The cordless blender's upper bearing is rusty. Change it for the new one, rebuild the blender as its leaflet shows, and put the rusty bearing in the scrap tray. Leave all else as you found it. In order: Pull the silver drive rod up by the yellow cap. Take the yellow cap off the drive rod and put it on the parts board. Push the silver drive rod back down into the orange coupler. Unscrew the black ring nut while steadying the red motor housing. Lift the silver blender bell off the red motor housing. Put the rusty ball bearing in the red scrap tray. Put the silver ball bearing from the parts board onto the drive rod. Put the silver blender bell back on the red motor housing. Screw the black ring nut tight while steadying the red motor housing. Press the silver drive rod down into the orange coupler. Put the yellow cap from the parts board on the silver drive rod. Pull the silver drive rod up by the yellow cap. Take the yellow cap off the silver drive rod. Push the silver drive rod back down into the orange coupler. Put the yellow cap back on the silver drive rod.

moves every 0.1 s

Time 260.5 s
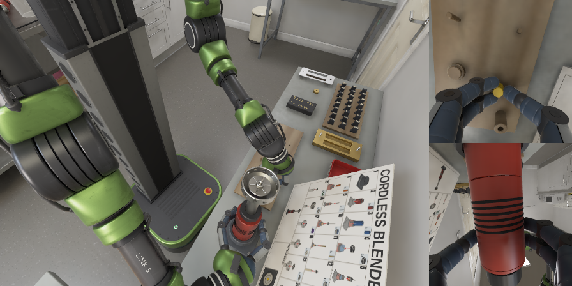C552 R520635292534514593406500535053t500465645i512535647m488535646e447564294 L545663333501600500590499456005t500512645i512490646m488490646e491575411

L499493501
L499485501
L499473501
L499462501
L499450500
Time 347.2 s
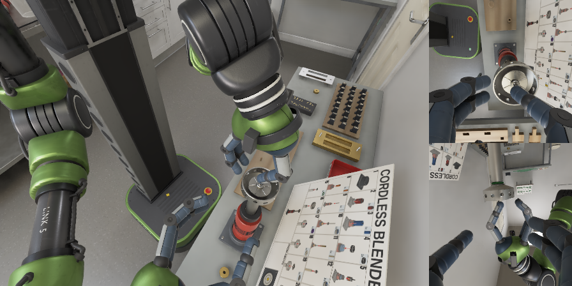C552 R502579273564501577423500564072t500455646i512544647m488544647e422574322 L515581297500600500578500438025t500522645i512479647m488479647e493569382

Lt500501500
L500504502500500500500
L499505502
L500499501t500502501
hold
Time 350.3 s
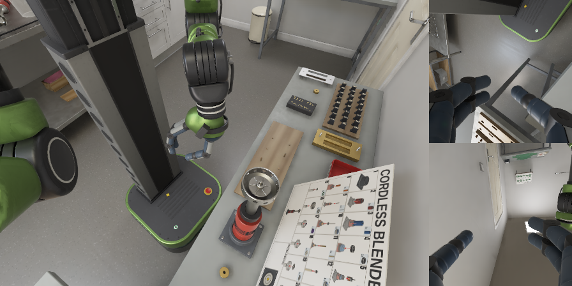C552 R498498267564501577423500564072t500455646i512544647m488544647e433564287 L476611328444582493580552471027t500523646i512479647m488479647e489574420

R500443502 L461531516509483516500
R501442502 L464531518511482515500
R500443503 L466530519512482514500
R500450503 L469529521513482513500
R499459503 L471529522513482512500
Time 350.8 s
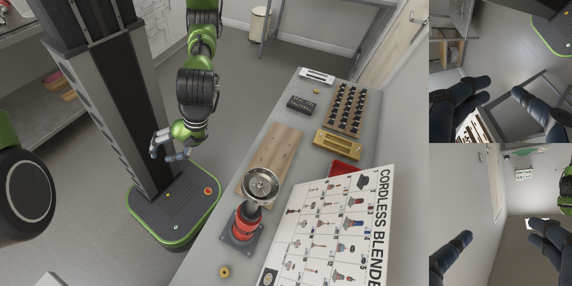C552 R498476267564501577423500564072t500455646i512544647m488544647e438553270 L461623333430570489571571499027t500523646i512479647m488479647e489574426

R499474502 L473528523513482511500
L476528524514481510500
R500494502 L478528525515481509500
L480528526516481508500
L482527527516481507500
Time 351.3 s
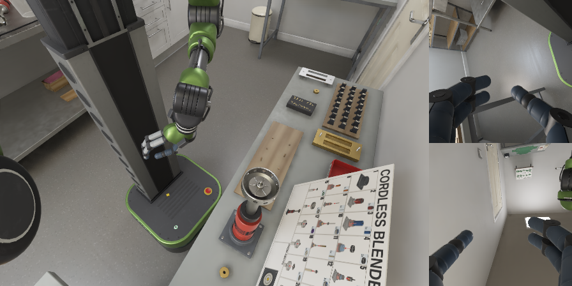C552 R498469267564501577423500564072t500455646i512544647m488544647e439549265 L451634342424563482556577531027t500523646i512479647m488479647e491573432

L484527528516482506500
L486527529517482505500
L488527530518482504500
L490527531518482503500
L492527533518482502500
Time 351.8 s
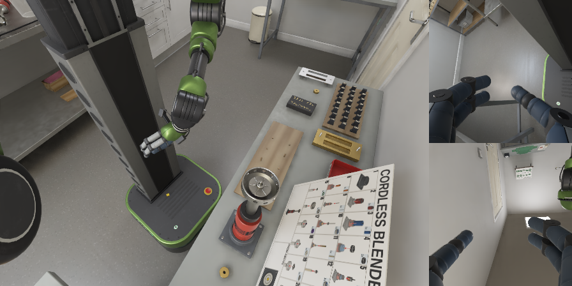C552 R498469267564501577423500564072t500455646i512544647m488544647e439549265 L445645353425562477539569561027t500523646i512479647m488479647e493572436

L494527534518482501500
L495526534518482501500
L497526536519483500500
L498526537519483499500
L500526538519483498500
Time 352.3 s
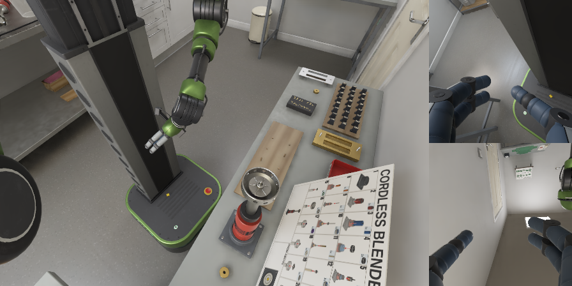C552 R499469267564501577423500564072t500455646i512544647m488544647e439549265 L443656366430567476520551584027t500523646i512479647m488479647e495570441

L501525538518483497500
L503522535517485497500
L503518530514488498500
L502511520509493499500
L501506511505496499500
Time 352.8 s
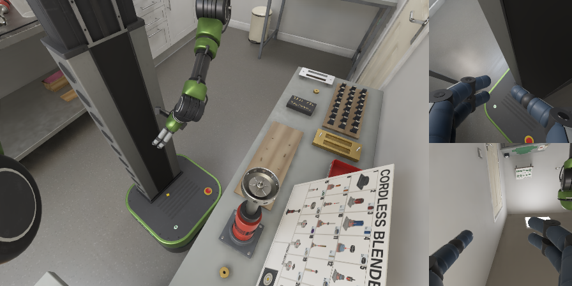C552 R499469267564501577423500564072t500455646i512544647m488544647e439549265 L444665379436574478504531595027t500523646i512479647m488479647e497569444

hold
hold
hold
hold
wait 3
L499500500
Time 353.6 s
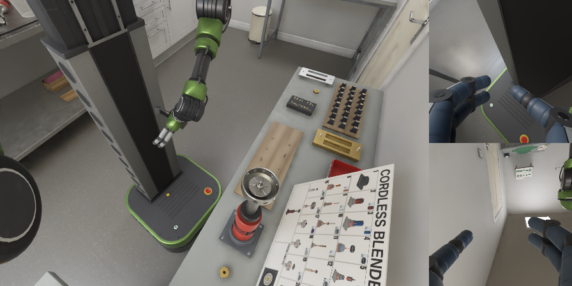C552 R499469267564501577423500564072t500455646i512544647m488544647e439549265 L444665380437575479502529596027t500523646i512479647m488479647e498569444

hold
hold
L500500501
hold
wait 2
R499500502 L500501501
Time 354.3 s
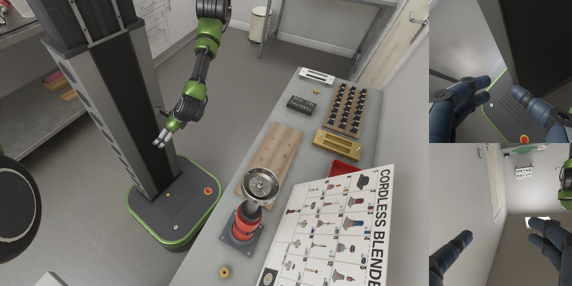C552 R499469267564501577423500564072t500455646i512544647m488544647e439549265 L444665380437575479502529596027t500523646i512479647m488479647e497569444

R499502502 L500503501
R499506502e500507500 L499507501e500507499
R499511502e500511500 L499511501e500512500
R500515502e501516499 L499515501e500517501
R500519502e501520499 L500519501e500521501
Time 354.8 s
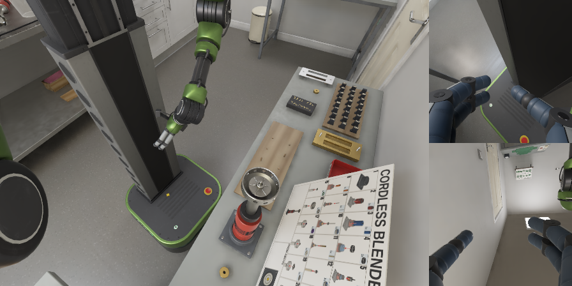C552 R498473268564501577423500564072t500455646i512544647m488544647e439552266 L444669380437575479502529596027t500523646i512479647m488479647e498572444

R500523502e501524499 L500524501e499525500
R499527502e500528500 L500528501e499528500
R499530501e500530502 L500531501e499529498
R499533501e499532504 L500533501e499529497
R499532501e499531504 L500533501e499529497
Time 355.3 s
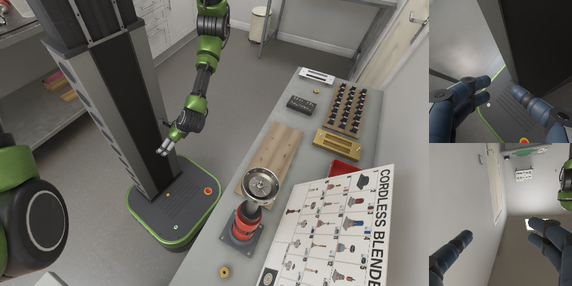C552 R498485267564501577423500564072t500455646i512544647m488544647e439563266 L444681380437575479503529596027t500523646i512479647m488479647e497583443

R500530502e500530502 L500531501e499529498
R500527502e500528500 L499528500e500529499
R500527502e501528499 L499527500e500528500
R499527502e500528499 L499527501e500528500
R499528502e500528500 L500528501e500528500
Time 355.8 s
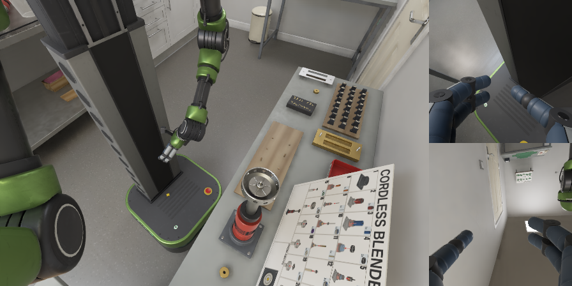C552 R499497268564501577423500564072t500455646i512544647m488544647e439574267 L444693380437575479502529596027t500523646i512479647m488479647e497594443

R499527502e500528500 L500528501e500528500
R499528501e500528500 L500529501e499528500
R500527501e500528500 L500528501e500528500
R500528501e500528501 L500529501e499528499
R500526502e501527499 L500526500e500527500
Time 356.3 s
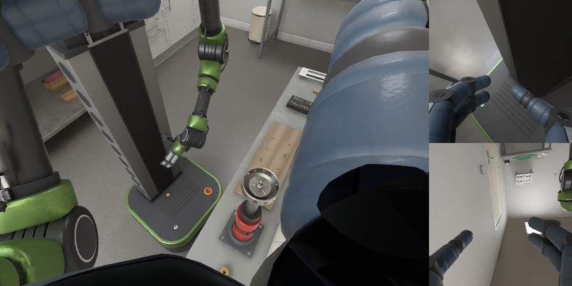C552 R499508267564501577423500564072t500455646i512544647m488544647e439586267 L444704380437575479502529596027t500523646i512479647m488479647e497605443

R499527502e500528500 L500527500e500528500
R499527502e500528499 L500527500e500528500
R499527502e500528499 L500528501e500528500
R500528501e500528500 L499529501e500528499
R500528501e500528500 L499528501e500528499
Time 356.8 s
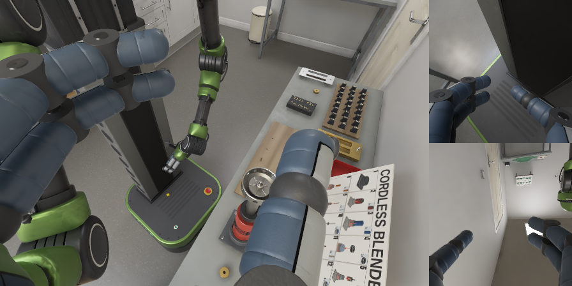C552 R498519268564501577423500564072t500455646i512544647m488544647e439597267 L444715380437575479502529596027t500523646i512479647m488479647e497616443

R500527501e500528500 L499528501e500528500
R499526502e500528499 L500527501e500528500
R499526502e500527499 L500527501e500528501
R499527502e500528500 L500528501e499528500
R500527501e500528500 L500528500e499528500
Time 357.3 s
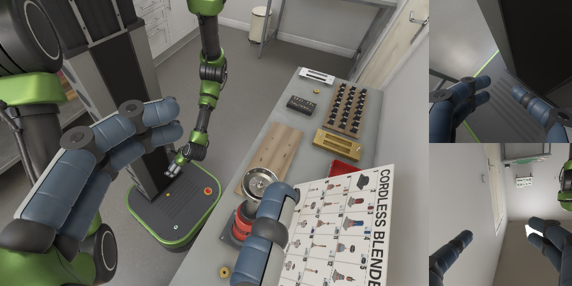C552 R498530268564501577423500564072t500455646i512544647m488544647e439608267 L444726380437575479503529596027t500523646i512479647m488479647e497628443

R500528501e500529501 L500528500e499528499
R500527501e500528500 L500527500e500528500
R499528502e500528500 L500528501e500528500
R499527502e500528500 L500528501e500528500
R499526502e500527499 L500527501e500528501
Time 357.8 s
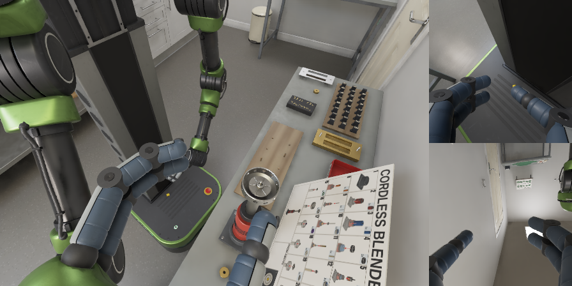C552 R498541268564501577423500564072t500455646i512544647m488544647e439619267 L444738380437575479502529596027t500523646i512479647m488479647e497639443

R500527501e500528500 L500528501e500528500
R500527501e500527499 L500527501e500528500
R500527501e500528500 L500528500e500528500
R499527501e500528500 L499527500e500528500
R499527502e500528500 L499528500e500528499
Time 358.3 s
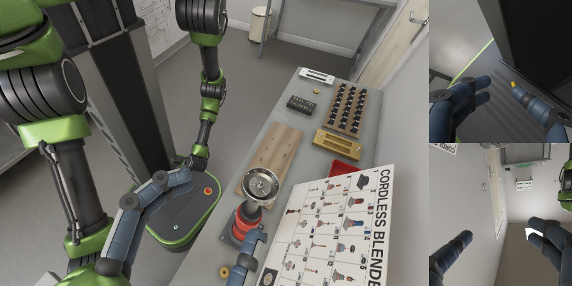C552 R498552268564501577423500564072t500455646i512544647m488544647e439630267 L444749380437575479502529596027t500523646i512479647m488479647e497650443

R499527502e500528500 L499528501e500528500
R500527502e500528500 L500528501e500528500
R500527501e501528500 L500527501e500528501
R500525501e501526498 L500525500e500528502
R500522501e501524496 L500522500e500527503
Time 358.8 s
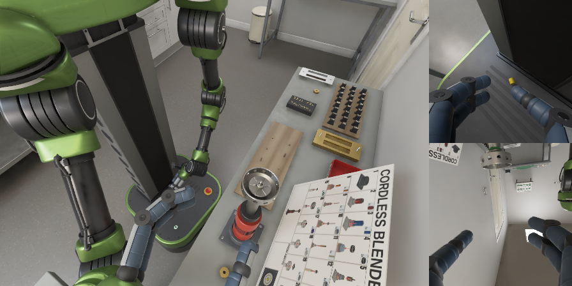C552 R499563268564501577423500564072t500455646i512544647m488544647e439641267 L444759380437575479502529596027t500523646i512479647m488479647e497661443

R499518501e501520496 L500518500e500523503
R499513501e501515497 L500514501e500518502
R499509501e500510499 L500510501e500511501
hold
hold
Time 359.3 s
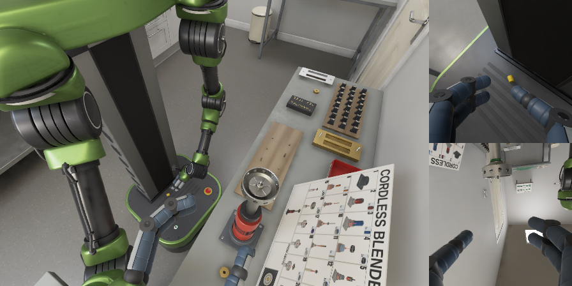C552 R498568268564501577423500564072t500455646i512544647m488544647e439647265 L444764380437575479502529596027t500523646i512479647m488479647e497668444

hold
hold
R500500502 L495508500
L490515500
L486521500500499500500
L484524500
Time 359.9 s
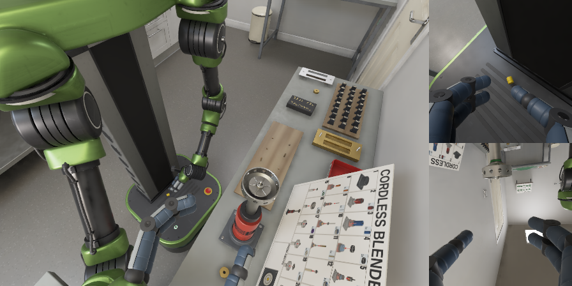C552 R498568268564501577423500564072t500455646i512544647m488544647e439647266 L442768380437575479502529596027t500523646i512479647m488479647e498669441

L483525500
L483525500499499500500
L483525500
L484525500499498500500
L485524501
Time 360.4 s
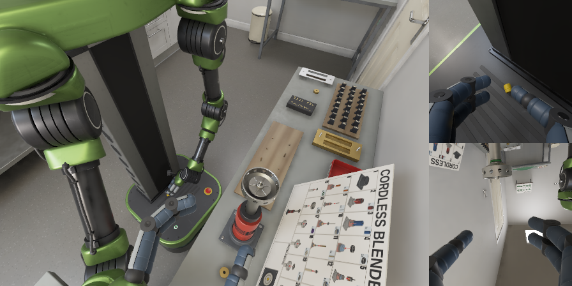C552 R498568268564501577423500564072t500455646i512544647m488544647e439647266 L435778379437574477501530595027t500523646i512479647m488479647e498671431

L486521500
L490514500
hold
hold
hold
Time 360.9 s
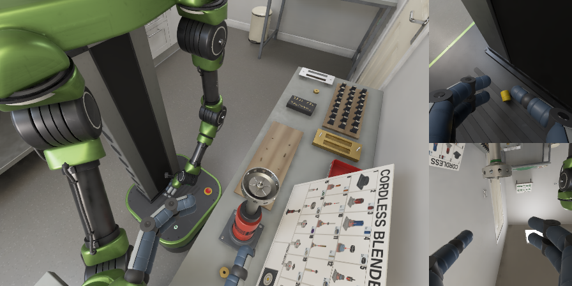C552 R498568268564501577423500564072t500455646i512544647m488544647e439647266 L431783379438574476500530595027t500523646i512479647m488479647e497672425

L500501501
hold
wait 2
L508495495
L517489490
L526484485
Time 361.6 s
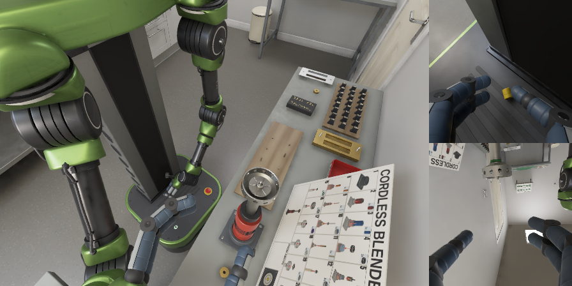C552 R498568268564501577423500564072t500455646i512544647m488544647e439647266 L433782378438574476500530595027t500523646i512479647m488479647e496672426

L530482483500499500500
L529483483
L525485486
L517490490
L509495495500500500500
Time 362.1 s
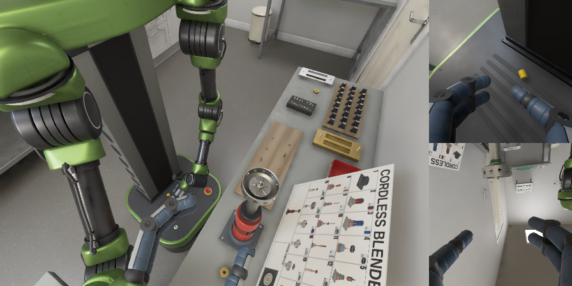C552 R498568268564501577423500564072t500455646i512544647m488544647e439647266 L444776372438574476499530595027t500523646i512479647m488479647e493671432

hold
hold
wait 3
Lt500502501i500497501m500497501
Lt500515504i500485504m500485504
Lt500533504i500466504m500471504
